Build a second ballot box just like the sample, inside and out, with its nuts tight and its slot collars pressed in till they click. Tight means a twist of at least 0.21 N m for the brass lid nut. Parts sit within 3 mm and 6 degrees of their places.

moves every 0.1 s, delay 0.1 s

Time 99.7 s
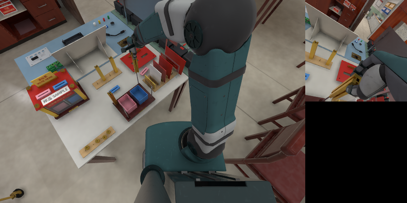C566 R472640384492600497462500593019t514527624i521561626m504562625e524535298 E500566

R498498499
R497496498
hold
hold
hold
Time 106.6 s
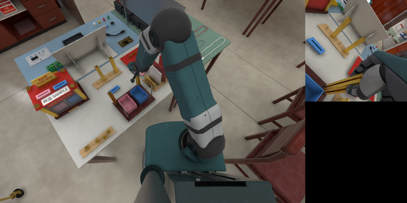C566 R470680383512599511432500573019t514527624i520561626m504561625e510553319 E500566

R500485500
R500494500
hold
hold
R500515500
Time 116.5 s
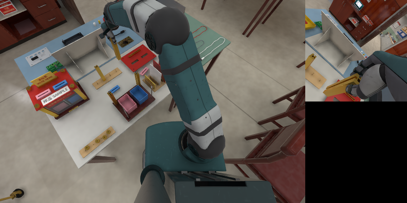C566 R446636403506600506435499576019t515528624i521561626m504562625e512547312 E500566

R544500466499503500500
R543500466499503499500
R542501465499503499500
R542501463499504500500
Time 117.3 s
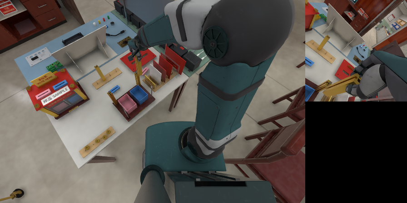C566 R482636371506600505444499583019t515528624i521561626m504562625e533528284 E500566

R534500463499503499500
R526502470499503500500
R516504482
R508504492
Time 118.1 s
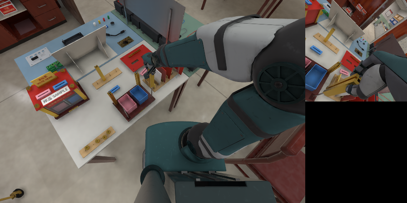C566 R496638355507600504448500585019t515528624i521561626m504562625e539526271 E500566

R500500501
R500502501
R501503502
R501504502
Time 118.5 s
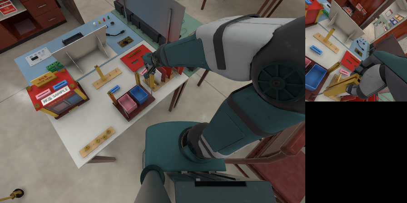C566 R496638356507600504448500585019t515528624i521561626m504562625e539526272 E500566

hold
hold
hold
R500501500
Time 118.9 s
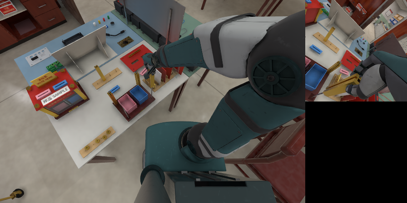C566 R496639356507600504448500585019t515528624i521561626m504562625e539526273 E500566

R500503500
R500505500
R500505500
R500504500
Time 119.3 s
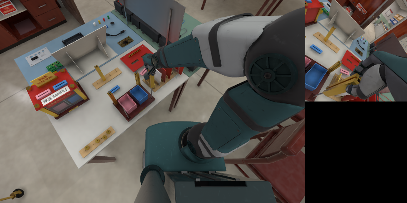C566 R496641356507600504448500585019t515528624i521561626m504562625e538527275 E500566

R500503500
hold
hold
hold
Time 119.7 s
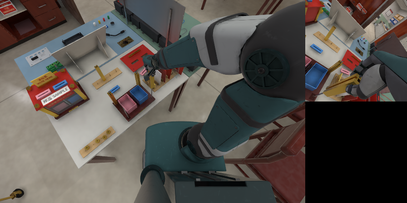C566 R496642356507600504448500585019t515528624i521561626m504562625e537527276 E500566

R500503499
R500507500
R500512500
R501515500
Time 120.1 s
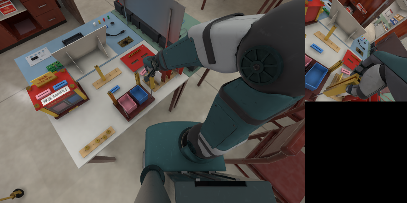C566 R496646356507600504448500585019t515528624i521561626m504562625e536527278 E500566

R500515500
R500514500501499500500
R500516499502497499500
R500519498502496498500
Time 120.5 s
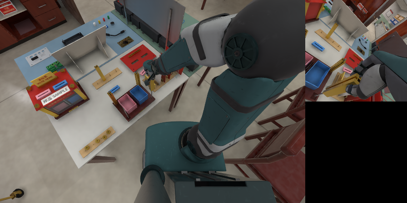C566 R496653356508600506446499584019t515528624i521561626m504562625e533529285 E500566

R500522498502495497500
R500523498503495497500
R500523499503494497500
R500523499503494497500
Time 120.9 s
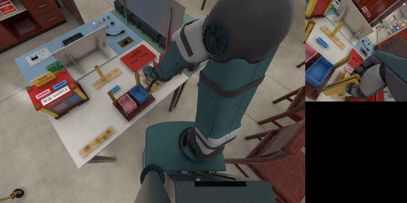C566 R496663356511599510439499579019t515528624i521561626m504562625e528532294 E500566

R500522499503494497500
R500520499502495497500
R500517499502496498500
R500514499502497499500
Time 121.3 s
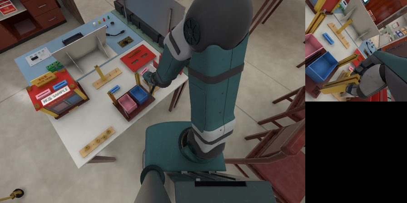C566 R496672356515598515433499575019t515528624i521561626m504562625e524537303 E500566

R500508499
hold
hold
R500499500500499499500
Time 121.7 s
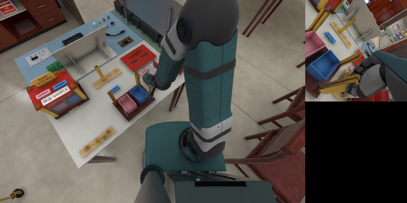C566 R496674355515598516433498574019t515528624i521561626m503562625e522538305 E500566

R500499500501498498500
hold
Rt501518495m501494497
R500499500500500500500
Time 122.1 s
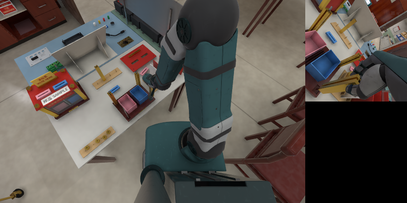C566 R496674355516597517431499572019t515527624i521561626m504562625e522538305 E500566

hold
R500502500
R501515500
R501529500
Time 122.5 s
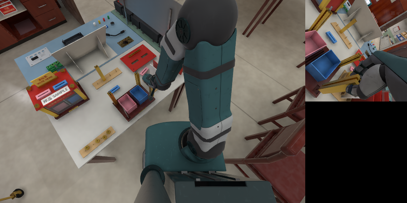C566 R496677356516597517431499572019t515527625i521561626m504562625e521540308 E500566

R500536501
R500534500
hold
R501500499
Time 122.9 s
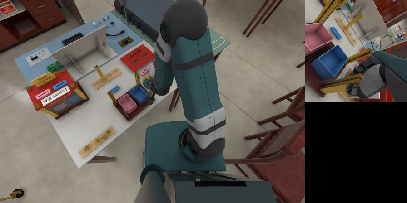C566 R496689356516597517431498572019t514527625i521560626m504561625e515550318 E500566

hold
R500498500
hold
hold
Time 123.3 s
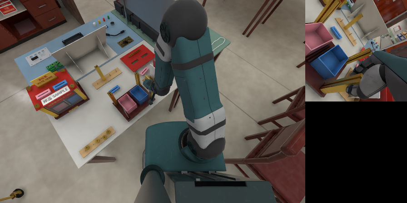C566 R496688356516597517431499572019t514527625i521560626m504561625e516549317 E500566

R500487500499501501500
R501476500499502501500
R501472499499502501500
R501474500
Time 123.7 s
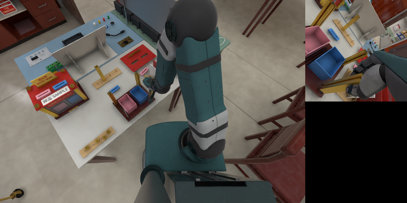C566 R496680356515598515433499574019t514527625i521561626m504561625e519543311 E500566

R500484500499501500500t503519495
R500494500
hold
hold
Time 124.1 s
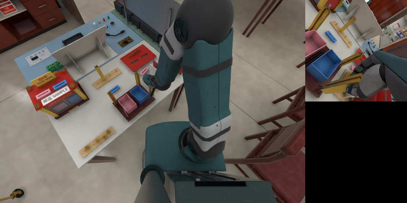C566 R496676355515598514433499574019t515527625i521561626m504561625e521540307 E500566

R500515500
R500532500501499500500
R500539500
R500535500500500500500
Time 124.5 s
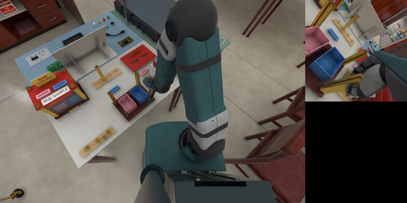C566 R496687355515598515433499574019t515527625i521561626m504561625e517548316 E500566

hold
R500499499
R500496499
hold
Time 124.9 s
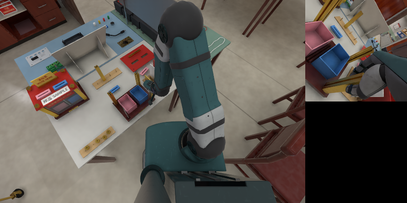C566 R496691356515598515433499574019t515527625i521561626m504561625e515552320 E500566

hold
R500499500t502510498i500494498m500497499
Rt501500500i500499500m500499500
Rt500498500i500502500m500502500
Rt500496500i500504500m500504500
Rt500491499i500514499m500511500
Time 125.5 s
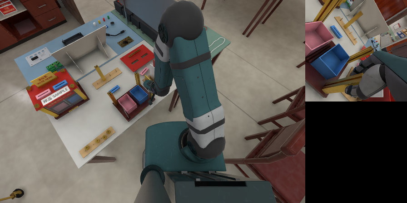C566 R496691356515598515433499574024t515524625i521563626m504563625e515551319 E500566

Rt500488499i500516499m500514500
Rt500494499i500511499
Ri500504500m500505500
Rt500501500
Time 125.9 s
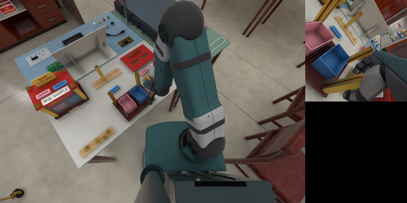C566 R496691356515598515433499574047t515516624i521578625m504577625e515551319 E500566

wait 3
R500492500t500498500i500503500m500503500
R500482500
R501470499
R500462500m500501500
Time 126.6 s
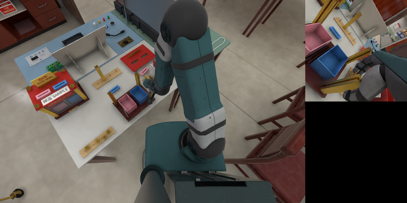C566 R496685355515598515433499574051t515514624i521580625m504580625e518545313 E500566

R494461505
R487466512499500501500
R474480522498500502500
R463494530498500503500
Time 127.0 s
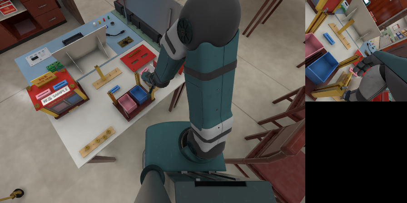C566 R492670359514598514433498574052t515514624i521580625m504580625e522537303 E500566

R457501533498499503500
R455501532498499503500
R454500529498500503500
R453501527498500503500
